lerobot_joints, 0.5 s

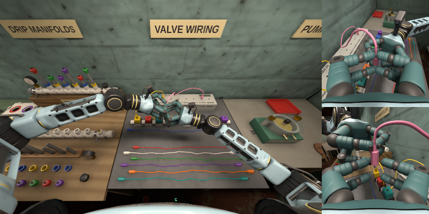R joints 15 45 -39 114 134 -26 5, 455 -13 203, 34 94 6, 94 -34 -5, 21, tips 19 -19 109, 19 18 109, -19 18 109, -19 -18 109. L joints 72 51 -81 119 94 -28 72, 453 -27 225, 23 -87 -44, -97 -26 0, 0, tips 18 9 109, 19 -8 109, -19 -5 110, -19 6 110. Torso joints 694. Base. Head 0 49. Camera 131 0 592, 66 0 -75, 0 -100 0
{"right_j1.pos": 14.8, "right_j2.pos": 45.0, "right_j3.pos": -38.8, "right_j4.pos": 114.2, "right_j5.pos": 133.6, "right_j6.pos": -25.7, "right_j7.pos": 5.1, "right_grip.pos": 19, "right_thumb_x.pos": 18.7, "right_thumb_y.pos": -18.6, "right_thumb_z.pos": 108.7, "right_index_x.pos": 18.6, "right_index_y.pos": 18.5, "right_index_z.pos": 108.9, "right_middle_x.pos": -18.6, "right_middle_y.pos": 18.2, "right_middle_z.pos": 108.7, "right_ring_x.pos": -18.6, "right_ring_y.pos": -18.4, "right_ring_z.pos": 109.0, "left_j1.pos": 71.6, "left_j2.pos": 51.4, "left_j3.pos": -81.2, "left_j4.pos": 119.1, "left_j5.pos": 93.5, "left_j6.pos": -27.7, "left_j7.pos": 71.9, "left_grip.pos": 0, "left_thumb_x.pos": 18.4, "left_thumb_y.pos": 9.1, "left_thumb_z.pos": 108.6, "left_index_x.pos": 18.6, "left_index_y.pos": -7.5, "left_index_z.pos": 108.5, "left_middle_x.pos": -18.6, "left_middle_y.pos": -5.5, "left_middle_z.pos": 110.4, "left_ring_x.pos": -18.6, "left_ring_y.pos": 5.8, "left_ring_z.pos": 110.3, "t1.pos": 694.2, "forward.pos": 0.0, "left.pos": 0.0, "turn_left.pos": 0.0, "pan.pos": -0.1, "tilt.pos": 48.7}

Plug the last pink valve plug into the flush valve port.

{"right_j1.pos": 14.7, "right_j2.pos": 43.8, "right_j3.pos": -39.3, "right_j4.pos": 114.0, "right_j5.pos": 133.0, "right_j6.pos": -24.8, "right_j7.pos": 5.0, "right_grip.pos": 20, "right_thumb_x.pos": 18.7, "right_thumb_y.pos": -19.9, "right_thumb_z.pos": 109.8, "right_index_x.pos": 18.6, "right_index_y.pos": 18.9, "right_index_z.pos": 109.1, "right_middle_x.pos": -18.6, "right_middle_y.pos": 18.7, "right_middle_z.pos": 108.9, "right_ring_x.pos": -18.6, "right_ring_y.pos": -18.8, "right_ring_z.pos": 109.2, "left_j1.pos": 71.6, "left_j2.pos": 51.4, "left_j3.pos": -81.1, "left_j4.pos": 119.2, "left_j5.pos": 93.6, "left_j6.pos": -27.7, "left_j7.pos": 71.9, "left_grip.pos": 0, "left_thumb_x.pos": 18.4, "left_thumb_y.pos": 7.0, "left_thumb_z.pos": 107.2, "left_index_x.pos": 18.6, "left_index_y.pos": -4.1, "left_index_z.pos": 106.3, "left_middle_x.pos": -18.6, "left_middle_y.pos": 0.3, "left_middle_z.pos": 106.2, "left_ring_x.pos": -18.6, "left_ring_y.pos": 0.3, "left_ring_z.pos": 106.2, "t1.pos": 694.2, "forward.pos": 0.0, "left.pos": -0.1, "turn_left.pos": 0.0, "pan.pos": -0.1, "tilt.pos": 48.7}
